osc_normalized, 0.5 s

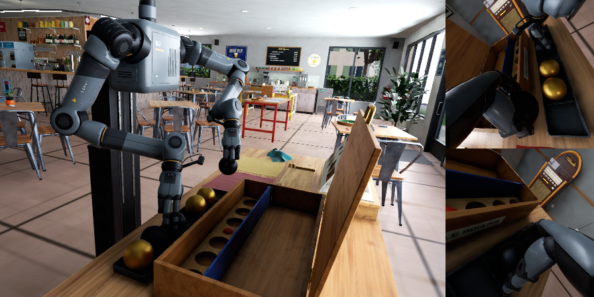R 318 -310 66, 0 -1 -100, 29 -96 1, 94, tips 17 -9 123, 29 102 124, 6 102 125, -13 40 66. L 401 -16 160, 2 9 -100, -34 94 8, 66, tips 17 -6 124, 27 -88 125, 6 -89 125, -13 -42 57. Base. Camera 658 -1014 495, -26 93 -26, 96 29 6

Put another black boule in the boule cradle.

[0.010, 0.004, -0.097, 0.009, 0.002, 0.003, -0.96, 0.000, 0.000, 0.000, 0.000, 0.000, 0.000, 0.000, 0.000, 0.000, 0.000, 0.000, 0.000, 0.155, -0.037, 0.052, 0.060, 0.014, -0.393, -0.07, 0.000, 0.000, 0.000, 0.000, 0.000, 0.000, 0.000, 0.000, 0.000, 0.000, 0.000, 0.000, 0.000, 0.000, 0.000]
